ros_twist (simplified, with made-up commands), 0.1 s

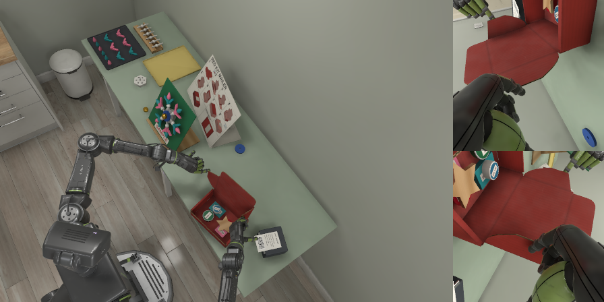R 630 -172 1033, 86 -8 -50, 7 100 -5, 65, tips 15 -12 123, 16 94 127, 6 43 74, -10 40 66, -21 39 59. L 626 211 1035, 86 10 -50, -9 99 4, 72, tips 15 12 123, 15 -106 123, 6 -43 74, -10 -40 66, -21 -39 60. Base. Camera 224 -346 2444, 34 34 -88, 82 -57 10

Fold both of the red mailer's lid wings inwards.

right_twist: {linear: {x: 0.000, y: 0.000, z: 0.000}, angular: {x: 0.00, y: 0.00, z: 0.00}}
right_gripper: {position: 0.067}
right_thumb: {thumb_x: 0.000, thumb_y: 0.000, thumb_z: 0.000}
right_index: {index_x: 0.002, index_y: 0.010, index_z: 0.000}
right_middle: {middle_x: 0.000, middle_y: 0.000, middle_z: 0.000}
right_ring: {ring_x: 0.000, ring_y: 0.000, ring_z: 0.000}
right_little: {little_x: 0.000, little_y: 0.000, little_z: 0.000}
left_twist: {linear: {x: 0.000, y: 0.000, z: 0.000}, angular: {x: 0.00, y: 0.00, z: 0.00}}
left_gripper: {position: 0.073}
left_thumb: {thumb_x: 0.000, thumb_y: 0.000, thumb_z: 0.000}
left_index: {index_x: 0.000, index_y: 0.000, index_z: 0.000}
left_middle: {middle_x: 0.000, middle_y: 0.000, middle_z: 0.000}
left_ring: {ring_x: 0.000, ring_y: 0.000, ring_z: 0.000}
left_little: {little_x: 0.000, little_y: 0.000, little_z: 0.000}
cmd_vel: {linear: {x: 0.000, y: 0.000}, angular: {z: 0.00}}
